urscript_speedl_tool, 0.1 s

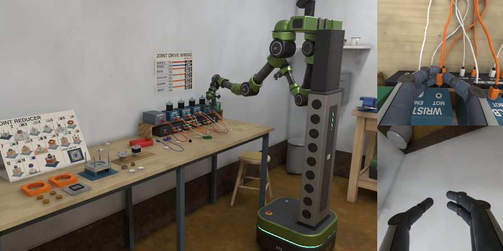R 768 273 2899, -22 59 77, -87 23 -43, 25, tips 0 -21 145, 12 20 146, -12 20 146. L 172 494 2537, 0 100 0, -71 0 -70, 6, tips 0 12 144, 12 -9 146, -12 -13 147. Base. Camera 1443, 0 24 97, 100 0 0

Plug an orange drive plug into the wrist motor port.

speedl(in_tool([0.000, 0.000, 0.000, 0.00, 0.00, 0.00]), a=5) # right
rq_move(206) # right
set_thumb([0.000, 0.000, 0.000]) # right
set_index([0.000, 0.000, 0.000]) # right
set_middle([0.000, 0.000, 0.000]) # right
speedl(in_tool([-0.051, -0.002, -0.005, 0.00, 0.01, -0.04]), a=5) # left
rq_move(255) # left
set_thumb([0.000, 0.000, 0.000]) # left
set_index([0.000, 0.000, 0.000]) # left
set_middle([0.000, 0.000, 0.000]) # left
set_base([0.000, 0.000, 0.00])
